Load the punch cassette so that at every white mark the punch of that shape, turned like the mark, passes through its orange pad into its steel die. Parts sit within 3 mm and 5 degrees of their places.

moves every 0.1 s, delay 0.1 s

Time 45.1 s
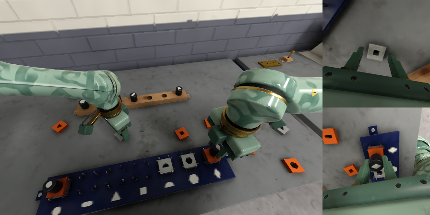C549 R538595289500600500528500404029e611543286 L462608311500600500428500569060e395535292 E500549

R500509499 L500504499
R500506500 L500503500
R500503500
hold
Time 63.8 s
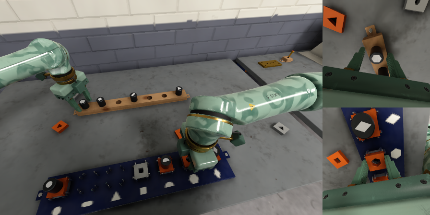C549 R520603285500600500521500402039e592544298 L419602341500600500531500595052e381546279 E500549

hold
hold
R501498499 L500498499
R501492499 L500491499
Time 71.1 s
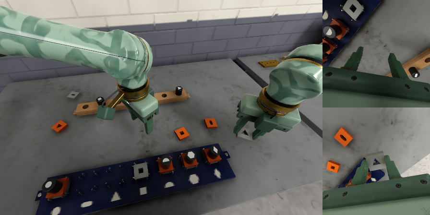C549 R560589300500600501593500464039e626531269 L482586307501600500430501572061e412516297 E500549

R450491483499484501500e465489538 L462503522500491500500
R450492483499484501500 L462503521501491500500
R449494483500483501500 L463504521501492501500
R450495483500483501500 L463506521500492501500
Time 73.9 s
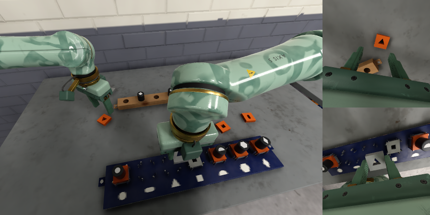C549 R511587283500600500598500520039e583526301 L446594328500600500412500548061e390525286 E500549

hold
hold
hold
R499499499
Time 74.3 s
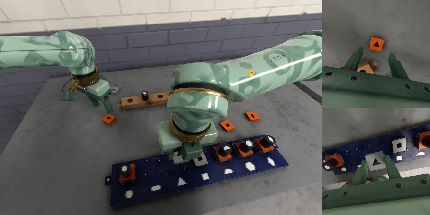C549 R511587283500600500598500520039e582526301 L445594328500600500412500548061e389525286 E500549

hold
hold
hold
R500511499 L500512500
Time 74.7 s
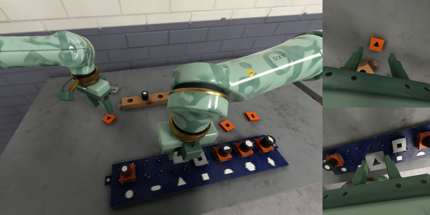C549 R511587283500600500598500520039e582526301 L445594328500600500412500548061e389525286 E500549

R500524499 L499525500
R500529499500499500500 L499531500500501500500
R501527499 L500528501
R501523499 L500521500
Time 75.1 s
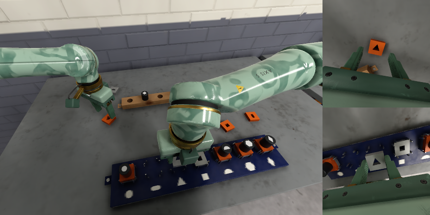C549 R511596283500600500598500520039e581531302 L445602329499600500412500548061e389529287 E500549

R500518499 L500513499
R500514499 L500508499
R501511499 L500506499
R501506499
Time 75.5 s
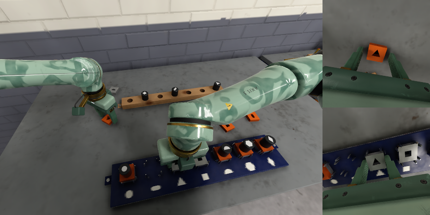C549 R511604283500600501598500520039e581537303 L445609329500600500413500549061e390533288 E500549

L500500500
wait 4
L501499499
hold
L501499499
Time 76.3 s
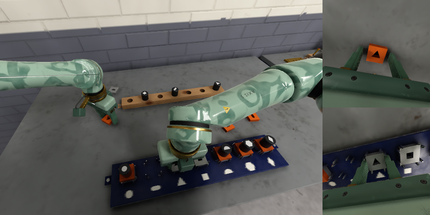C549 R511606283500600500598500520039e581538303 L445610329500600500413500549061e390534288 E500549

hold
hold
R500499499
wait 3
R500500499500500500513 L500499499500500500471
hold
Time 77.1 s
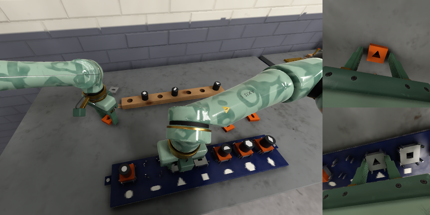C549 R511606283500600500598500520053e580538303 L445610329500600500413500549050e390534288 E500549

R500499500
hold
hold
R500493499 L501494499500501500492
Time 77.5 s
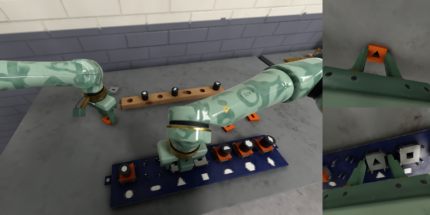C549 R511606283500600500598500520052e580538303 L445610329500600500413500549039e390534288 E500549

R501485499 L503487497500503500500
R505477505 L510483492500511500500
R510473515500499500500 L520482485500521500500
R518476528500497500500 L528484481500529500500
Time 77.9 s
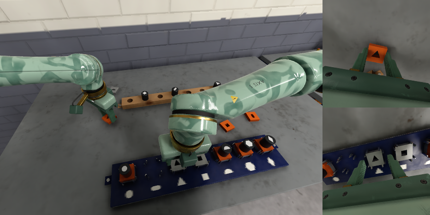C549 R513597286500600500598500521052e584532302 L450604325500600500422500562039e391531289 E500549

R525480539500496500500 L532486477500534500500
R528485544500496500500 L533489476500535500500
R529488546500496499500 L534490475499536500500
R529491546500496499500 L534491476499536501500
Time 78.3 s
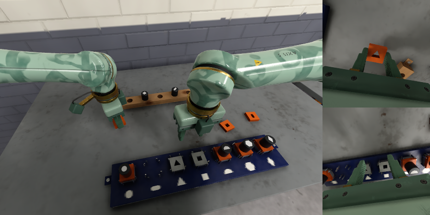C549 R523591302499600500597501526052e594527297 L462599317500600501457499590039e395530292 E500549

R529492548500496499500 L535492476500536500500
R529494547501497499500 L534494476500536500500
R529495547501497500500 L533495476499536499500
R530496547501496500500 L533495476499535499500
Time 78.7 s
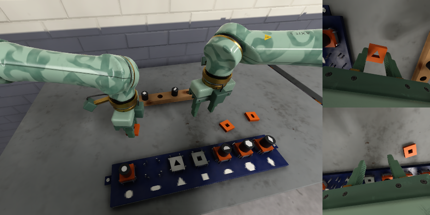C549 R535588322499600500595501531052e601524292 L477596307499600500511500599039e406529298 E500549

R530497548501496499500 L534496476500535500500
R529499547501496499500 L534497476500536500500
R529501547500496499500 L533498476500536499500
R529503548500496499500 L533499476500535499500
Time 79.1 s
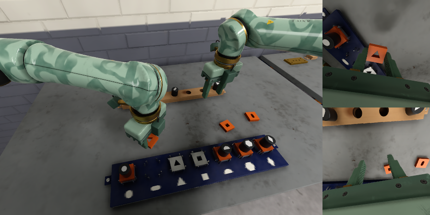C549 R548587343499600500593501537052e601524292 L491595297499600500560501580039e419531303 E500549

R529504548501496499500 L534500476500535499500
R527507544501496499500 L532502477500533500500
R524510539501497500500 L528504479500530500500
R517512529501498500500 L521508484500523499500
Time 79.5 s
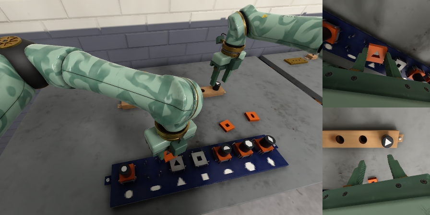C549 R560588363499600499591501543052e593526297 L505595287499600500592501540039e435534306 E500549

R511514520501498499500 L515510489500516499500
R505510510 L507507494500508499500e507513500
L502502497500503500500
hold
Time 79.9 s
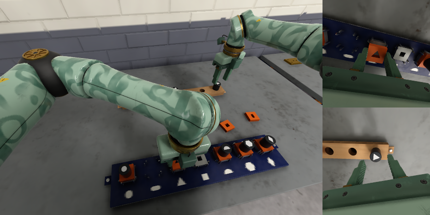C549 R564593370499600500590501545052e586531300 L511599283500600500598500520039e443539306 E500549

hold
R498503501 L500502501500500500500
R497507503 L500505502500501500500
R497513502 L499507501
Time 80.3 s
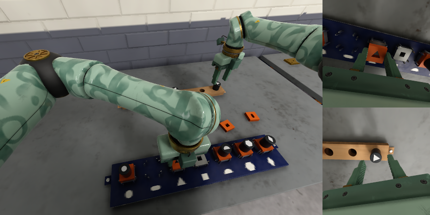C549 R564594371500600500590500544052e586531301 L511599284499600500598501520039e443540306 E500549

R499516500 L499508500
R500516499 L500507499
R500512499 L500506500
R500506500
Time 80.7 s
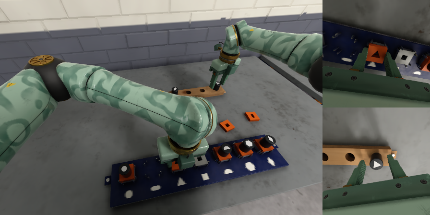C549 R563601371500600500590500544052e585536301 L511603284499600500598501519039e443543306 E500549

R500502500
hold
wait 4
R501500499 L500501500
hold
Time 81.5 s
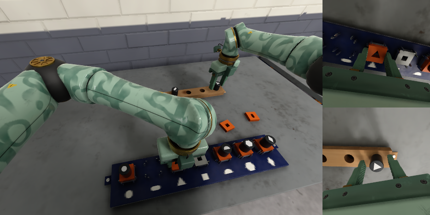C549 R563601371500600500590500544052e585536302 L511603284499600500598501519039e443543306 E500549

hold
hold
R500499500 L500500500
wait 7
R500500499500500500469 L500500500500500500521
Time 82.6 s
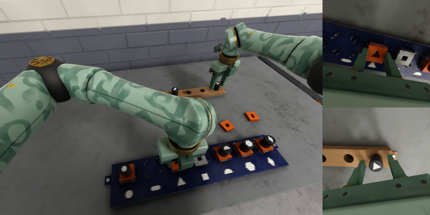C549 R564601371500600500590500544052e585536302 L511603284499600500598501519039e443543306 E500549

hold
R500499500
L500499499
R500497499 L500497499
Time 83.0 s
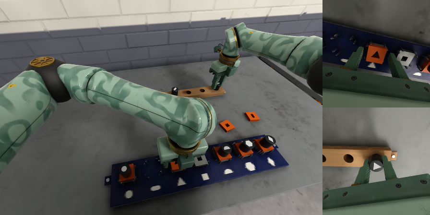C549 R564602371500600500590500544029e585536301 L511603284499600500598501519060e443544306 E500549

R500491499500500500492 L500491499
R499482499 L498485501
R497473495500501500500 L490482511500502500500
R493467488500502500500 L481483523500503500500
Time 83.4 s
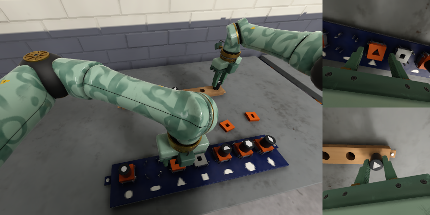C549 R563597371500600500590500544030e585534301 L510599285499600500598501519060e442541306 E500549

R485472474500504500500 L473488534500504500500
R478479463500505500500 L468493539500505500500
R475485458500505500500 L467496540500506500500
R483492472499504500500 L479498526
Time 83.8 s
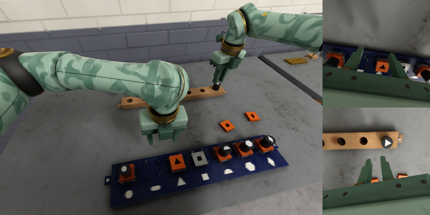C549 R557586359500600501592499539021e594526297 L498594300500600500599500512060e429539305 E500549

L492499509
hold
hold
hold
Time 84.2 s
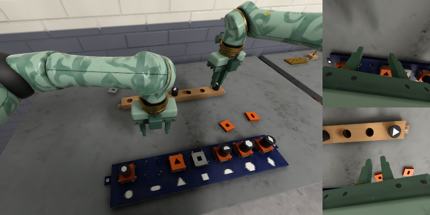C549 R554585354500600500593500536021e596524295 L494594304499600500599501510060e423540304 E500549

R503499505500496500531
R508500512500492500500
R512505519500488500500
R514509523500486500500
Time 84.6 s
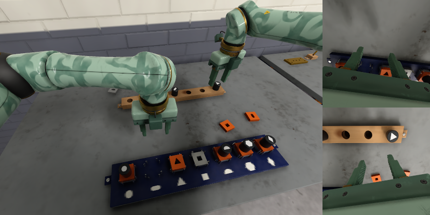C549 R556585358500600500590500544052e595524296 L494594304499600500599501510060e423540304 E500549

R515512524500485500500
R514513523500485500500
R511513518500488500500
R508511512500492499500
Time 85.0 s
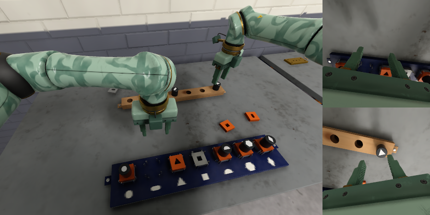C549 R562590368499600499578501562052e588528299 L494594304499600500599501510060e423540304 E500549

R504506506501496499500
hold
R500500500
hold
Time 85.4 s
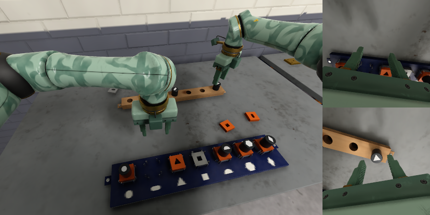C549 R563593371500600500575500566052e585531301 L494594304499600500599501510060e423540304 E500549

hold
hold
R500502500
R500506500
R500512500
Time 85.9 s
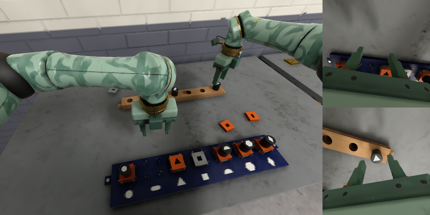C549 R563593371500600500575500566052e585531301 L494594304499600500599501510060e423540304 E500549

R500516500
R500516499
R500512499
R500507499
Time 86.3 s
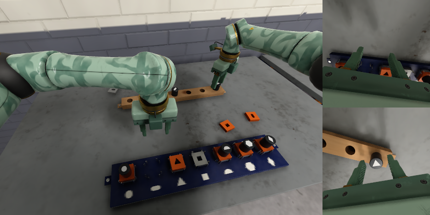C549 R563600371500600500575500566052e584535301 L494594304499600500599501510060e423540304 E500549

hold
hold
hold
R500499500500500500469
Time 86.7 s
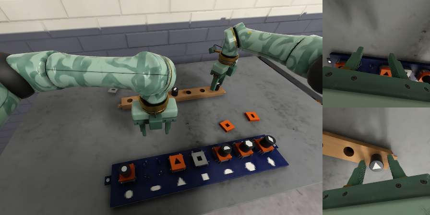C549 R563602371500600500575500566052e585536302 L494594304499600500599501510060e423540304 E500549

hold
R500499499
hold
R500495499 L497498503
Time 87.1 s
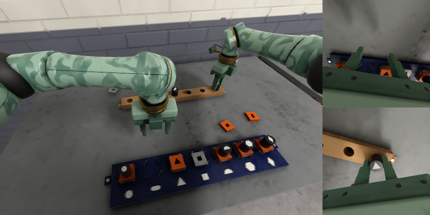C549 R563601371500600500575500566029e584536302 L494594304499600500599501510060e423540304 E500549

R500488500 L493495508500501500500
R499478498 L487495515500502500500
R496469493500501500500 L482497522500503500500
R490466483500503500500 L478499527500504500500
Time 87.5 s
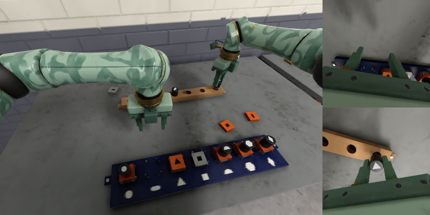C549 R563595370500600500575500566029e585533301 L490593309499600500600501508060e420539303 E500549

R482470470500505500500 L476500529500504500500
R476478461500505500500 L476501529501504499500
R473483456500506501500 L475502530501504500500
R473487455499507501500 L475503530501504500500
